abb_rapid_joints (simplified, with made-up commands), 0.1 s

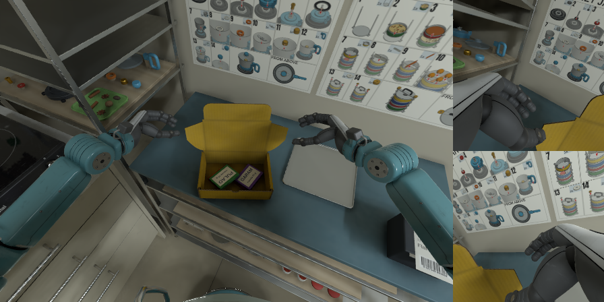R joints 11 37 -15 109 41 -37 68, 529 -206 184, 35 79 -51, 91 -41 0, 66, tips 15 6 124, 21 87 125, 4 87 125. L joints 20 36 -27 106 36 -35 75, 542 150 184, 30 -81 -50, -94 -34 0, 29, tips 15 -24 124, 21 -69 125, 4 -69 125. Torso joints 391. Base. Head 0 52. Camera 117 0 620, 62 0 -79, 0 -100 0
T_ROB_R: MoveAbsJ [10.7,37.2,-14.7,108.8,41.2,-36.5,68.0], v10, fine, tool0;
T_ROB_R: g_MoveTo 66.0;
T_ROB_R: Set_thumb [14.6,6.0,124.4];
T_ROB_R: Set_index [21.1,87.0,125.1];
T_ROB_R: Set_middle [3.7,87.1,125.1];
T_ROB_L: MoveAbsJ [19.5,36.0,-26.5,105.7,36.2,-35.2,74.8], v10, fine, tool0;
T_ROB_L: g_MoveTo 29.4;
T_ROB_L: Set_thumb [15.0,-24.4,124.4];
T_ROB_L: Set_index [21.3,-68.7,124.9];
T_ROB_L: Set_middle [3.9,-69.0,125.0];
Set_torso [390.8];
Set_base [0.0,0.0,0.0];
Set_head [0.0,52.0];

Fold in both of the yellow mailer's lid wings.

T_ROB_R: MoveAbsJ [12.2,34.5,-16.4,106.8,39.3,-36.3,67.5], v150, fine, tool0;
T_ROB_R: g_MoveTo 47.6;
T_ROB_R: Set_thumb [14.7,16.7,124.4];
T_ROB_R: Set_index [21.1,75.2,125.1];
T_ROB_R: Set_middle [3.7,76.4,125.1];
T_ROB_L: MoveAbsJ [20.0,32.8,-27.4,103.9,33.5,-35.2,74.7], v150, fine, tool0;
T_ROB_L: Set_thumb [15.2,-24.4,124.4];
T_ROB_L: Set_index [21.3,-68.8,124.9];
T_ROB_L: Set_middle [4.0,-69.1,124.9];
Set_base [-0.1,0.1,0.0];
Set_head [0.1,52.0];
